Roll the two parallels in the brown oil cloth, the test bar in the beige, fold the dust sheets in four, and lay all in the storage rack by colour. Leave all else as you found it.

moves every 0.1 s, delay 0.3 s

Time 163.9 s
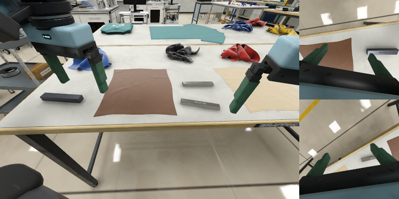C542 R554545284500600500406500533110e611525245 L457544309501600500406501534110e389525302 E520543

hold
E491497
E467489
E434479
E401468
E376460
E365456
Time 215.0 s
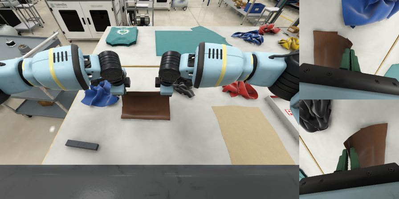C552 R516612350501593536498536407008e585546301 L467612350501594535501465594002e399549297 E500552

R500518530507500500500e489512502 L500516530507500500500
R498518531506500500500 L499518529507500500500
R498520530506500500500 L500521528506500499500
R499522526506500500500 L500522526506500499500
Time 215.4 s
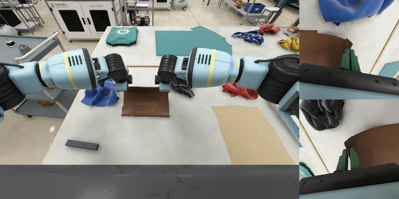C552 R516618364501589545498545411008e580550302 L467618364500590544501456590002e404553299 E500552

R500518519505500501500 L501518520505500500500
R500512513504500501500 L501512513504500500500
R499506506502500500500 L501506506
hold
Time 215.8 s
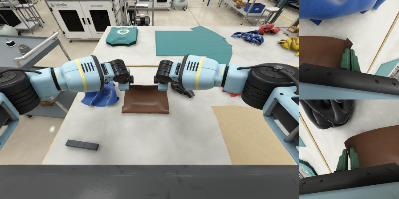C552 R516627375501586551498551414008e574557302 L467626375501586551501449586002e410559299 E500552

R500500500
hold
hold
hold
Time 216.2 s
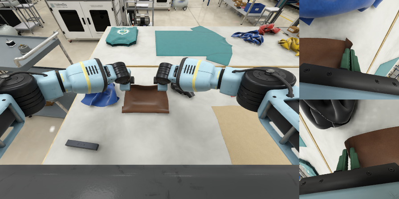C552 R516628377501585553498553415008e573558302 L467628377501585552501448585002e411560300 E500552

R501501500 L500500501
R501502501 L500501502
R501503503 L501503503
R500503504 L501504503e505498502
R500503504 L501504504e505498502
R500503503 L500503505e504501501
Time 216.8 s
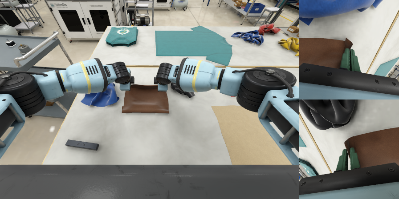C552 R516629377501585553498553415008e573559302 L467628378501585552501448585002e411560300 E500552

R499504503 L499504504
R499504504 L500503504
R500504504 L501504503
R501503504 L501504503
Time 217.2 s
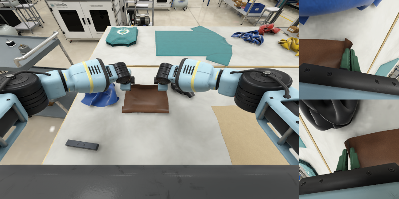C552 R516630378501585553498553415008e571560302 L467630379501585552501448585002e413560300 E500552

R500503504 L500503503
R500503503 L500503503
R500502503 L499503503
R500501503 L499503502
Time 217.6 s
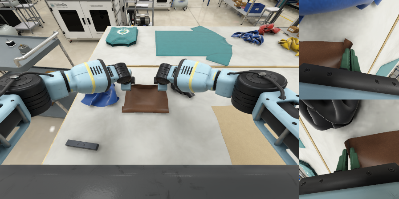C552 R516632380501585553498553415008e569561302 L468631381501585552501448585002e415561301 E500552

R500501501
hold
hold
hold
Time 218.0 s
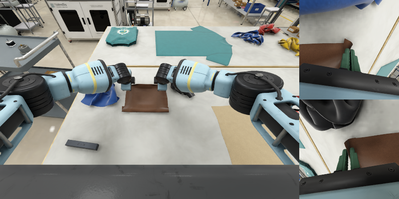C552 R516633381501585553498553415008e568561302 L467633382501585552501448585002e416562301 E500552

R500500500500500500497 L500500500500500500514
R500500500500500500504 L500500501500500500505
R500500500500500500515 L500499501500500500504
R500500501500500500504 L501499501
R500499501500500500512 L500499502500500500508
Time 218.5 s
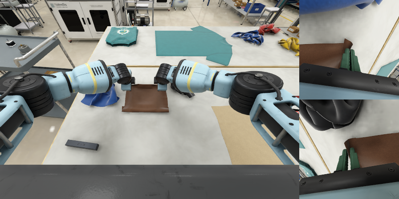C552 R516633381501585553498553415007e569561302 L467633382501585552501448585014e416562301 E500552

R500498502 L500498503
R501498504500500500511 L500497504500500500503
R501498507 L501496507
R500497509 L501496509
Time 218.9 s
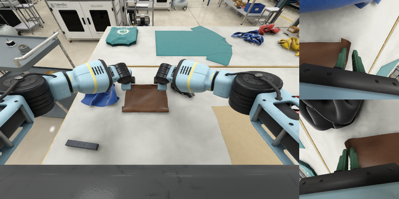C552 R516633382501585553498553415017e568561302 L467632383501585552501448585019e416562301 E500552

R500495513 L501496514
R500492516 L500494516
R501482510499500500500 L500485509498500500500
R501471500497500500505e504480504 L499474500497499500500
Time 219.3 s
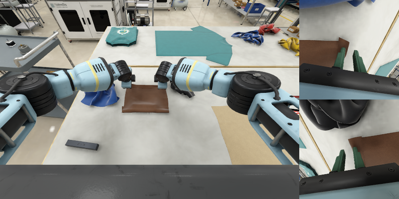C552 R516631385501585553498553415022e565561302 L468631386501585552501448585022e420562302 E500552

R499464490495500500500 L499465490495499500500
R495467482493500500506 L496463482493500500505
R490480474491501500500 L489469476491500500500e477478498
R484494467488500500509 L482480470489500500505e474481495
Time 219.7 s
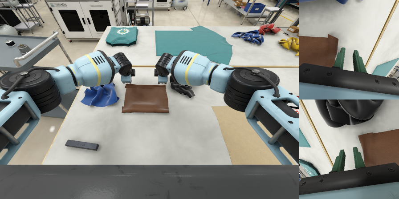C552 R517622387501587550498550414027e566554303 L468622388501587549501451587022e419556302 E500552

R479501459487500500500 L477486462487500500500
R475498454488500500509 L474487456487500500504
R474500453488500500500 L474492453487500501500
R476502456487500500507e491499501 L476495453487500500500
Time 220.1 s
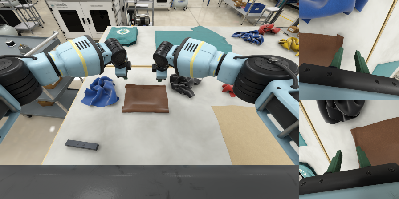C552 R511615375500593537498537407042e567550304 L462611377501593537501463593031e408548300 E500552

R478507460487500500500e490501500 L478499454487500500500
R481511464488500500507 L479502454488500500500
R482516466489500500500 L480504455489500500500e475497484
R485519469490500500503 L480506456489500501500
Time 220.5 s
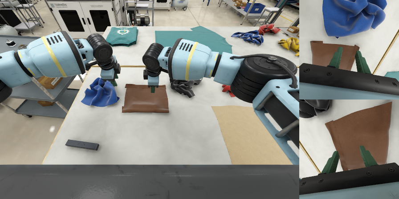C552 R501615356500598519498519402058e564550304 L452607357501598519501481598035e393546294 E500552

R489517477492500500500 L485505465491500501500
R493513486494500500500 L491505475493500500500
R497507494 L495503487
hold
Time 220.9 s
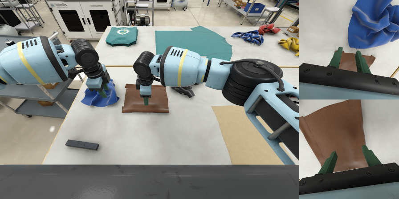C552 R493622342500600504498504400068e560555303 L443609339500600504501496600035e383546287 E500552

hold
hold
R499506499500500500503
R499512498500500500494
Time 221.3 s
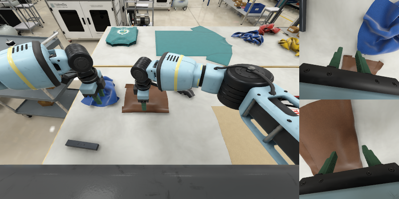C552 R492625339500600500498500400068e559557303 L441609334500600500501500600035e382546286 E500552

R499517498
R499518499
R500517499
R500513500
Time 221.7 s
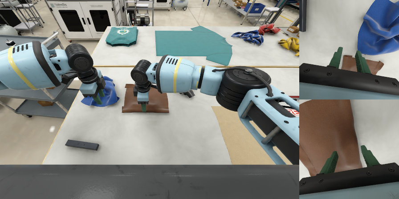C552 R492629339500600500498500400062e558559303 L441610334500600500501500600035e382547286 E500552

R500509500
R500505500
hold
hold
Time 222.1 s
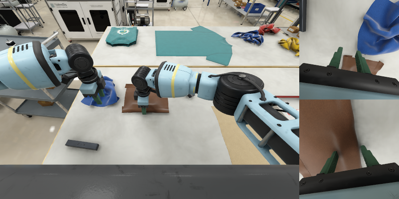C552 R492635338500600500498500400062e557563302 L441610334500600500501500600035e382547286 E500552

hold
R500500500500500500497
hold
R500500500500500500494
hold
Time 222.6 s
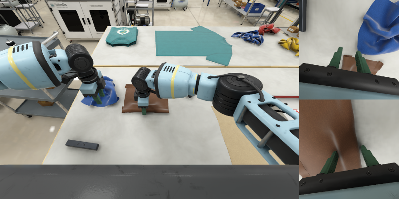C552 R492636338500600500498500400061e557563302 L441610334500600500501500600035e382547286 E500552

hold
hold
hold
hold
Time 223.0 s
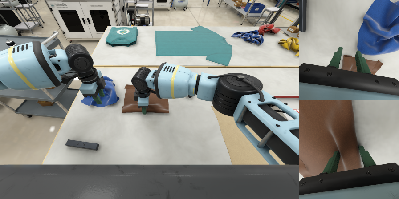C552 R492636338500600500498501400053e557563302 L441610334500600500501500600035e382547286 E500552

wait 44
R500500500500500500490
R500500500500500500490
hold
hold
R500500500499500500494
hold
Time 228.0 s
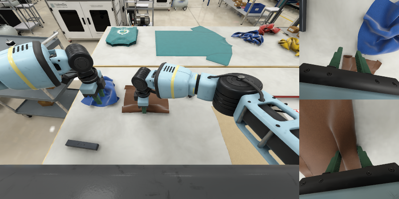C552 R492636338500600501498501400044e557563302 L441610334500600500501500600035e382547286 E500552

hold
hold
R500500500500500500492
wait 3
R500500500500500500490
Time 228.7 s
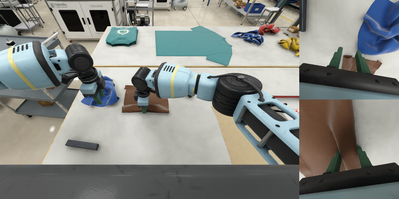C552 R492636338500600500498500400042e557563302 L441610334500600500501500600035e382547286 E500552

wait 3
R500497500
R500494499
R500488498
R500482496e506487503
R500478494 L500500499
R499475493
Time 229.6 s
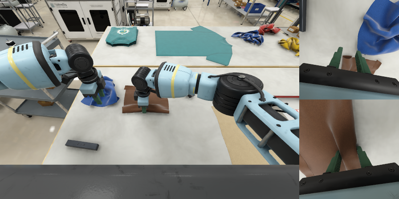C552 R492634338500600500498500400042e558562302 L441610334500600500501500600035e382546286 E500552

R499471490
R500468486
R501468483
R501469480
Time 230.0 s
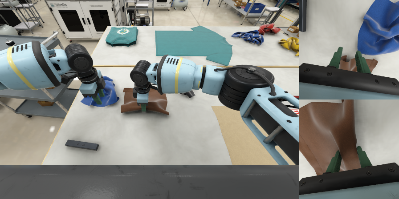C552 R492623334500600500498500400042e561556303 L441609334500600500501500600035e382546286 E500552

R501470478e510482501
R501470478e508481501
R501471477e507484500
R500474476e506486500
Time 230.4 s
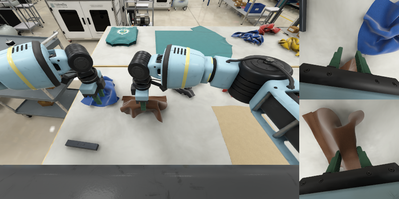C552 R492610326500600500498500400042e565549304 L441609334500600500501500600035e382546286 E500552

R499475477e503487500
R498476477e501488500
R498474475e501486499
R499475472e501486499
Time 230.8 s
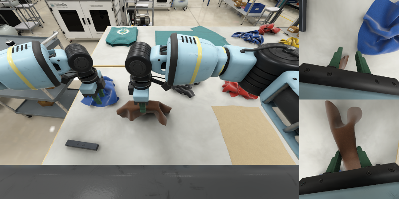C552 R492599316500600500498500400042e568543304 L441609334500600500501500600035e382546286 E500552

R500476471e501486499
R501480472e500488499
R500484479e500490499
R500489486e499494500
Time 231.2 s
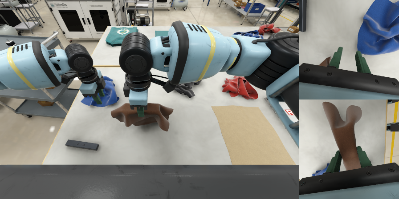C552 R491589304500600500498500400042e568537304 L441610334500600500501500600035e382547286 E500552

R500494493e500497500
Re500498500
hold
hold
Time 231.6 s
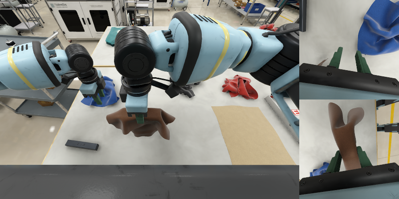C552 R492584298500600500498500400042e568535303 L441610334500600500501500600035e382547286 E500552

hold
hold
hold
hold
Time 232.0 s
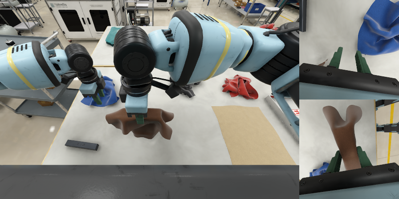C552 R492584298500600500498500400042e568534303 L441609334500600500501500600035e382546286 E500552

hold
hold
hold
hold
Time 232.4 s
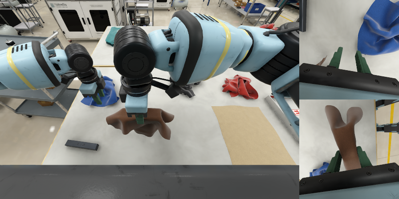C552 R492584298500600500498500400042e568534303 L441609334500600500501500600035e382546286 E500552

hold
hold
hold
hold
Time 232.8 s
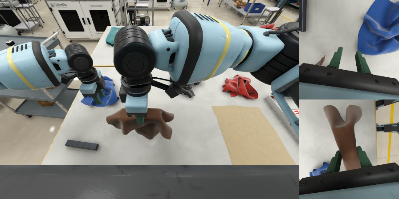C552 R492584298500600500498500400042e568534303 L441609334500600500501500600035e382546286 E500552

hold
hold
hold
hold
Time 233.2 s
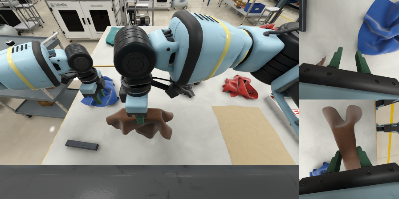C552 R492584298500600500498500400042e568534303 L441609334500600500501500600035e382546286 E500552

hold
hold
hold
hold
